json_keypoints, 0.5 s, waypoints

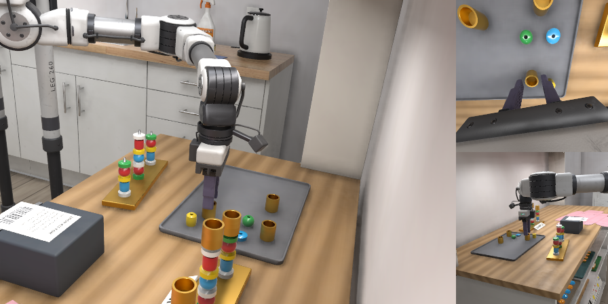R 772 26 50, 0 0 -100, 39 -92 0, 37. Base. Camera 1141 -587 436, -45 81 -37, 85 52 9
{"arm": {"points": [771.5, 25.7, 170.1, 760.7, 52.2, 50.2, 783.0, -0.1, 50.1]}, "base": [0.0, 0.0, 0.000]}

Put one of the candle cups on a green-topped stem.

{"arm": {"points": [771.6, 24.5, 149.6, 760.6, 52.2, 29.9, 782.9, -0.1, 29.3]}, "base": [-0.2, 0.1, 0.000]}
